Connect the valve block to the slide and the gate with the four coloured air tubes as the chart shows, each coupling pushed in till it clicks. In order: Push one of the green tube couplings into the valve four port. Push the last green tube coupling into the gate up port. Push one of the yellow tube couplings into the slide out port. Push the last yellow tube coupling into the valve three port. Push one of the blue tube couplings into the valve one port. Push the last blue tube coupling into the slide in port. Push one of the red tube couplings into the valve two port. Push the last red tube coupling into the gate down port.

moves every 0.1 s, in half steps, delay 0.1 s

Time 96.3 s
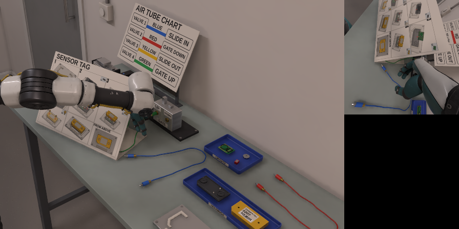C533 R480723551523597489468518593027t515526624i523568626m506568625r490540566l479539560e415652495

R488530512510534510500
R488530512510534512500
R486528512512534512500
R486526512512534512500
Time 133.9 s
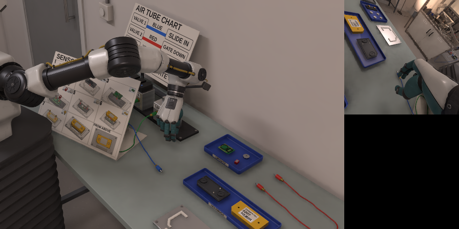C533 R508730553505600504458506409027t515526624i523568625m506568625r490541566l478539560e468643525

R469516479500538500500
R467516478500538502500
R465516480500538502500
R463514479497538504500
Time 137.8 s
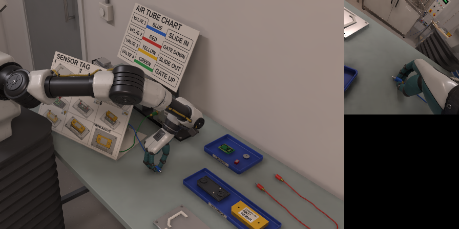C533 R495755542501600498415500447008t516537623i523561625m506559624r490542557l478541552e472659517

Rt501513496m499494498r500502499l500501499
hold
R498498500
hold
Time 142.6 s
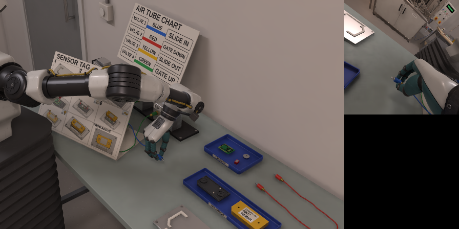C533 R496741544503600499424502435007t515534624i523557625m506555625r490541558l479540552e470655512

R522434540500464498500r499501499l500501499
R518442538500466498500
R509456528500476498500
R502476513500488500500r500502499l500501500
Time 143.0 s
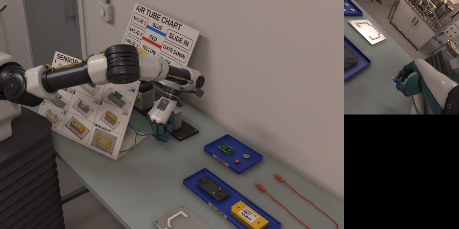C533 R501728552505600500442503419007t515534624i523557625m506555625r490542557l478541551e468644521

R498490502500496500500
hold
hold
hold
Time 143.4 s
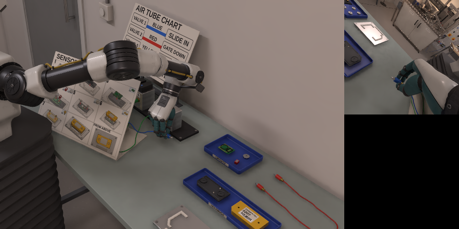C533 R501727553505600500445503417007t515534624i523557625m506555625r490543556l478542551e467642522

B500501505
B499503514
B497505525
R496496501 B496507536
B496509546
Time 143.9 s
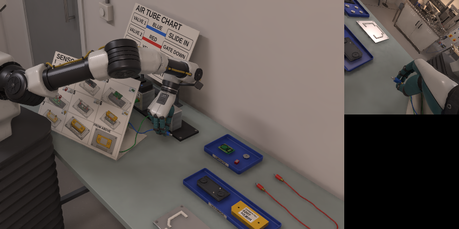C533 R499727561505600501449503414007t515534624i523557625m506555625r490543556l478542551e467642531

B495511554
B493512563
B493513569
B492514575
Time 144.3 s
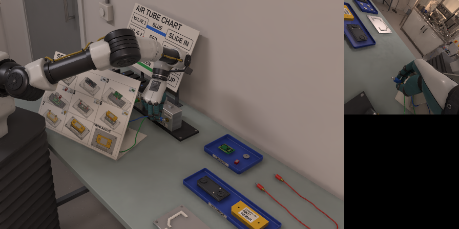C533 R490727587504600501464503407007t515534624i523557625m506555625r490543556l478542551e464642553

B492515577
B492515579
B492516580
B492515579
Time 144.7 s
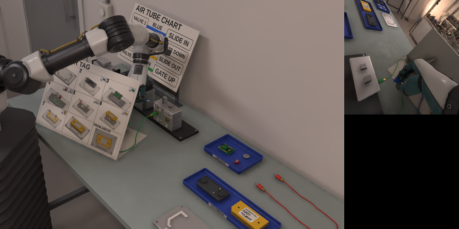C533 R474727615504600502484503401007t515534624i523557625m506555625r490543556l478542551e456642573

B492515576
B492514573
B493512565
B494511559
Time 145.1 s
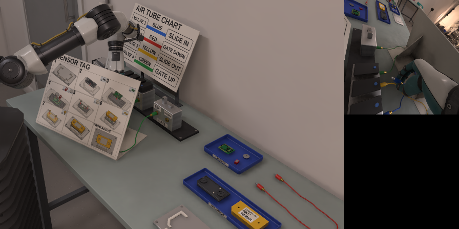C533 R447727644504600503509503400007t515534624i523557625m506555625r490543556l478542551e438642601

B495510551
B496508541
B497506530
B498504519
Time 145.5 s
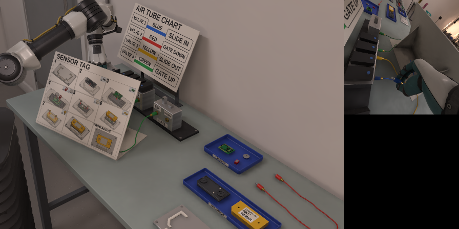C533 R429727657503600503523503403007t515534624i523557625m506555625r490543556l478542551e427642613

B499502509
hold
hold
hold
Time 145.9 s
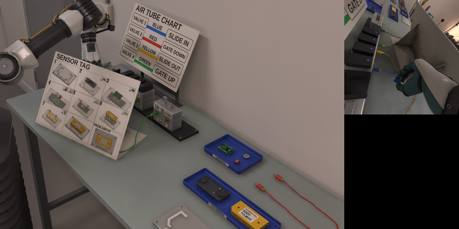C533 R426727659503600504526503403007t515534624i523557625m506555625r490543556l478542551e426642614

hold
hold
R490498509500488500500
R484502524500476500500
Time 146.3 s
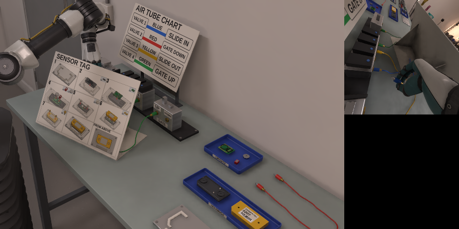C533 R426727659503600504526503403007t515534624i523557625m506555625r490543556l478542551e426642614

R474504532498470500500
R470508533498466500500
R468512533498464500500
R469518529498466500500
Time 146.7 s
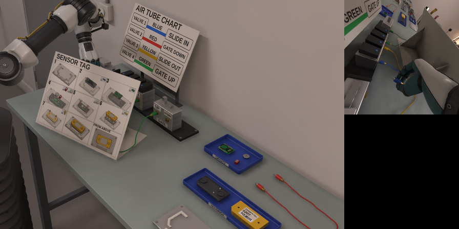C533 R420729666502600503547501412007t515534624i523557625m506555625r490543556l478542551e415639622

R474530522498474502500
R479544517498480502500
R488554508500488500500
R494552501500494500500
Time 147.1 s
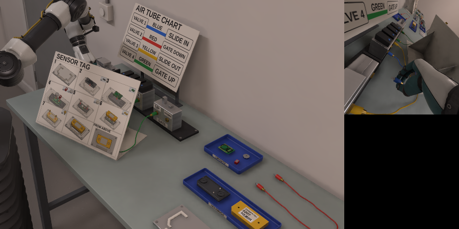C533 R415737671502600501562500421007t515534624i523557625m506555625r490543556l478542551e407641629

R498530498
R498508498
hold
hold
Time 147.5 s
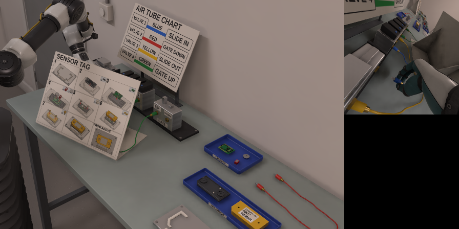C533 R415743671501600501563500422007t515534624i523557625m506555625r490543556l478542551e406644631

Rt501518493i498489496
hold
hold
R518496513500502500500
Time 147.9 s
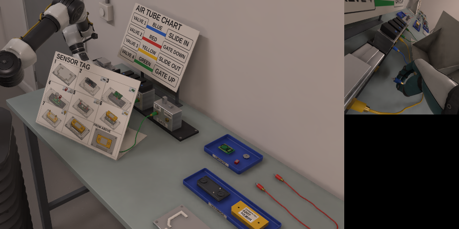C533 R415743671501600501563500422007t514534624i523556625m506555625r490543556l478542551e406644631

R534496528
R537496531500502500500
R530496523
R520496516
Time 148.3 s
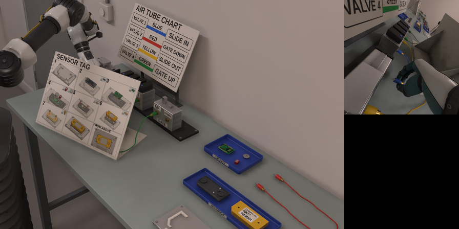C533 R420743676501600501562500422007t514534624i523556625m506556625r490543556l478542551e406647632

R513496508
R509496506
R507496505t503519494
R504496503
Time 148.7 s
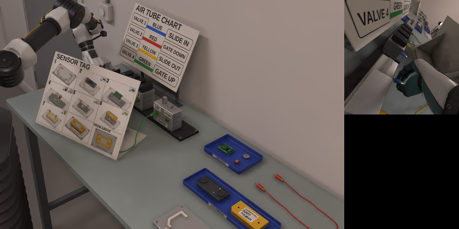C533 R424743679501600501562500422007t514534624i523556625m506556625r490543556l478542551e406649633

R500496500502500498500
R500496500
hold
R500496500500500500500
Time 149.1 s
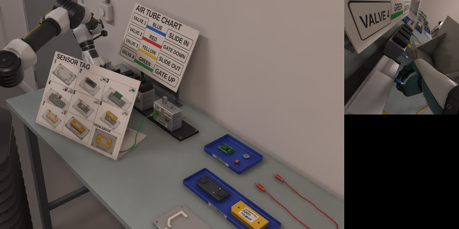C533 R425743679502600501562500421007t514534624i523557625m506556625r490543556l478542551e406649634

hold
hold
R498496500500506500500t505523491i498487495m500490495
R499496504500512500500t505524491m499489495
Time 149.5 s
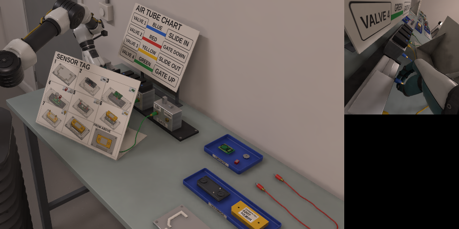C533 R425743679501600501562500421007t514534624i523557625m506556625r490543556l478542551e406650634

R503496507500514500500
R507496509502510498500
R509496510502508498500m500489494
R510496510502506498500
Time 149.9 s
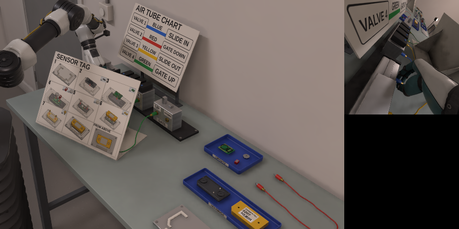C533 R425743680501600500555500417006t514535624i524557626m505556625r490543556l478542551e405652635

R514496515502506500500
R515496517502506500500
hold
Rt505523491i497488495
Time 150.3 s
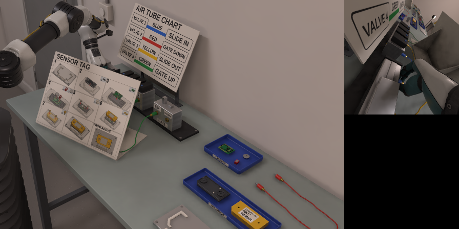C533 R427743682501600500551499414006t512536624i524557626m506557626r490543556l478542551e405655636

hold
hold
R501496504502498498500
R498496500502494498500
R494496497502492498500
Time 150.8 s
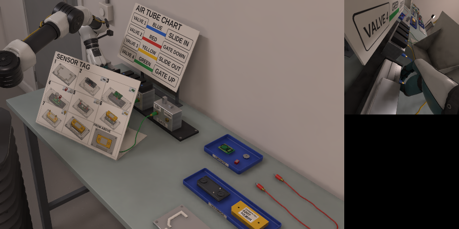C533 R427743682501600500551499414006t511536624i523557626m506557626r490543556l478542551e405655636

R491496494502492498500
hold
hold
hold
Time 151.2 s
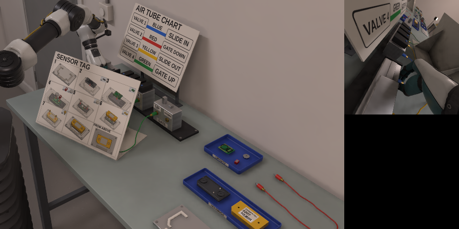C533 R426743681502600501555500416006t513536624i523557626m507557625r490543556l478542551e406652635

R494494497t502512496i499493498m499494497
Rt499500500i500499500m500499500
R495492495t500498500i500502500m500502500
R495488495t500496500i500504500m500504500
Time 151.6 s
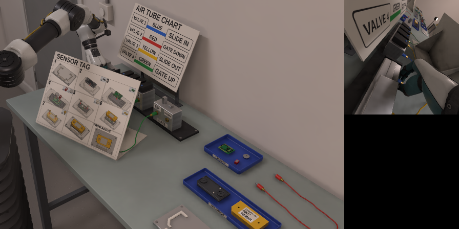C533 R426742681502600501555500417009t513534624i523558626m507558626r490543556l478542551e405652635

R493466495t500491500i500509499m500510499r500499502l500499501
R491442492t501492500i500509499r500496504l500500503
R487426484505500497500i500506500m500506500r500499505l500499503
R483422479509500493500t501499500i500502500r500499503l501498506
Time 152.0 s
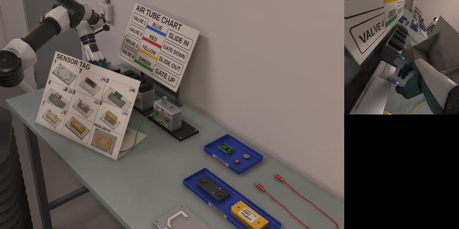C533 R425735681502600501555500417026t514526624i523567625m507567625r490541559l478542553e406648633

R487426480518502489500t501500500r500501505
R494430487527502484500l500500503
R495436491531500483500l500500502
R495440493531500483500r500500502
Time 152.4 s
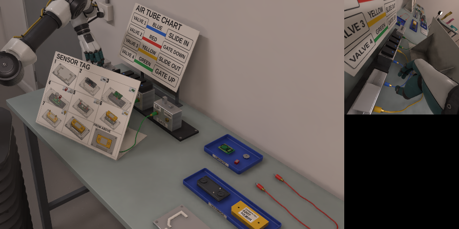C533 R423720678510598517555508417027t515526624i523568625m507568625r490541564l478540558e411636624

R493448493531500487500
R493458495526498490500r500499501
R494474497515498494500r500499501l501499501
hold
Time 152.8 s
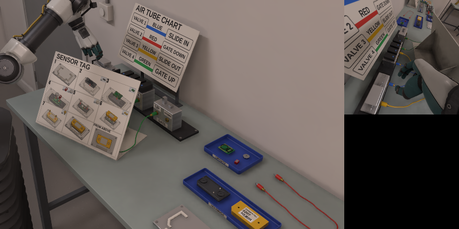C533 R423711678518592536557520420027t515526624i523568625m507568625r490541565l478540559e415628614

hold
hold
hold
B499500500
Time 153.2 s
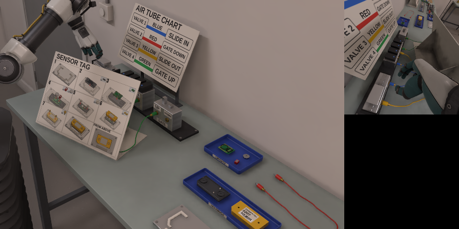C533 R423711678518591537557520421027t515526624i523568625m507568625r490540566l479539560e415628613

B497498499
B494496498
B491493497
B487491495
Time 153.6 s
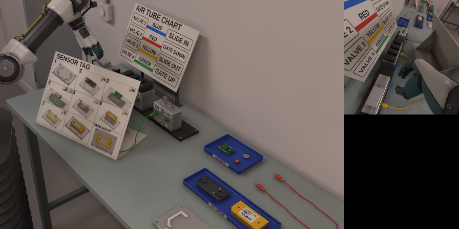C533 R425711676518591536557520420027t515526624i523568625m507568625r490540566l479539560e418628611

B484489494
B481487492
B478485491
B474483490
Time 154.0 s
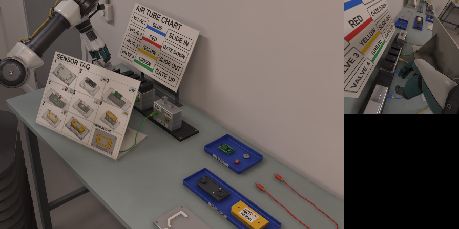C533 R434711669519591536555520419027t515526624i523568625m507568625r490540566l479539560e424628605

B472481490
B470479489
B467477487
R498496498 B465476486
